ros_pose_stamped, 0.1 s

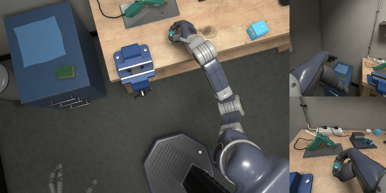R 458 -554 987, 47 14 -87, 30 -95 0, 18, tips 15 30 124, 24 63 125, 6 63 125, -10 40 62, -21 39 56. L 473 64 1214, 28 -70 -65, -92 -1 -38, 96, tips 15 12 123, 21 -106 124, 4 -106 125, -13 -107 122, -28 -104 102. Camera 372 -176 1899, 6 -10 -99, -87 -49 -1
right_pose: {position: {x: 0.4582, y: -0.5543, z: 0.9868}, orientation: {x: -0.956, y: -0.146, z: -0.250, w: 0.037}}
right_gripper: {position: 0.0177}
right_thumb: {thumb_x: 0.0155, thumb_y: 0.0305, thumb_z: 0.1237}
right_index: {index_x: 0.0236, index_y: 0.0633, index_z: 0.1253}
right_middle: {middle_x: 0.0056, middle_y: 0.0631, middle_z: 0.1249}
right_ring: {ring_x: -0.0099, ring_y: 0.0401, ring_z: 0.0622}
right_little: {little_x: -0.0212, little_y: 0.0393, little_z: 0.0561}
left_pose: {position: {x: 0.4730, y: 0.0637, z: 1.2136}, orientation: {x: 0.593, y: -0.689, z: 0.393, w: 0.135}}
left_gripper: {position: 0.0960}
left_thumb: {thumb_x: 0.0150, thumb_y: 0.0119, thumb_z: 0.1231}
left_index: {index_x: 0.0211, index_y: -0.1056, index_z: 0.1242}
left_middle: {middle_x: 0.0040, middle_y: -0.1062, middle_z: 0.1253}
left_ring: {ring_x: -0.0126, ring_y: -0.1069, ring_z: 0.1215}
left_little: {little_x: -0.0282, little_y: -0.1044, little_z: 0.1022}

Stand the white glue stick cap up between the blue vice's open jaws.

right_pose: {position: {x: 0.4625, y: -0.5366, z: 1.0198}, orientation: {x: -0.951, y: -0.179, z: -0.249, w: 0.046}}
right_gripper: {position: 0.0027}
right_thumb: {thumb_x: 0.0164, thumb_y: 0.0458, thumb_z: 0.1189}
right_index: {index_x: 0.0225, index_y: 0.0551, index_z: 0.1222}
right_middle: {middle_x: 0.0054, middle_y: 0.0540, middle_z: 0.1218}
right_ring: {ring_x: -0.0099, ring_y: 0.0401, ring_z: 0.0592}
right_little: {little_x: -0.0203, little_y: 0.0401, little_z: 0.0550}
left_pose: {position: {x: 0.4727, y: 0.0638, z: 1.2138}, orientation: {x: 0.593, y: -0.689, z: 0.393, w: 0.135}}
